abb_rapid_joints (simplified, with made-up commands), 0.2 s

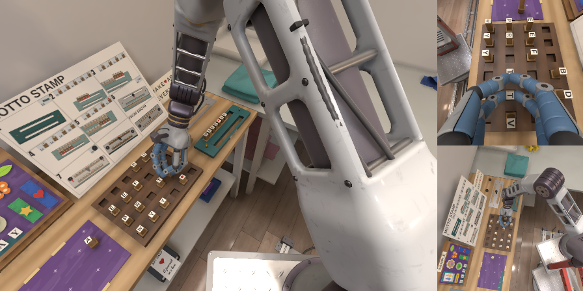R joints -33 46 107 40 53 -60, 596 364 39, -50 28 -82, 49 87 0, 0, tips 18 -5 146, 18 5 145, -18 12 147, -18 -13 146. Torso joints 430. Base. Head 2 52. Camera 278 193 578, 61 2 -79, 4 -100 0
MoveAbsJ [-33.2,45.6,107.5,39.9,52.6,-59.8], v10, fine, tool0;
g_MoveTo 0.0;
Set_thumb [18.4,-5.4,145.7];
Set_index [18.4,5.5,145.4];
Set_middle [-18.4,11.9,146.6];
Set_ring [-18.4,-12.6,146.3];
Set_torso [430.0];
Set_base [0.0,0.0,0.0];
Set_head [2.3,52.1];

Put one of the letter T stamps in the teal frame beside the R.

MoveAbsJ [-33.2,45.3,107.5,39.9,52.7,-59.6], v10, fine, tool0;
Set_thumb [18.4,8.5,138.5];
Set_index [18.4,-15.9,133.8];
Set_middle [-18.4,-12.6,133.8];
Set_ring [-18.4,11.1,134.6];
Set_head [2.4,52.1];
